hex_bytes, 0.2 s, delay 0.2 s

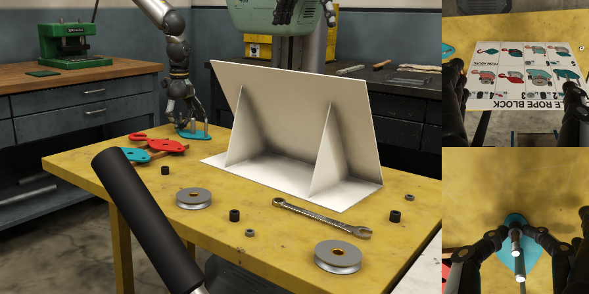R -128 372 1345, 1 100 0, 69 -1 73, 16, tips 0 -18 145, 23 86 141, 0 16 147, -23 86 141. L 204 39 1086, 0 100 0, 66 0 -75, 126, tips 0 76 145, 23 -74 147, 0 -74 147, -23 -74 147. Base. Camera 1263, 0 32 95, 100 0 0

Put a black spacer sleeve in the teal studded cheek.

803803808800800800FED800800800800800800800800800800800800800800800800800800000800800800800800800800800800800800800800800800
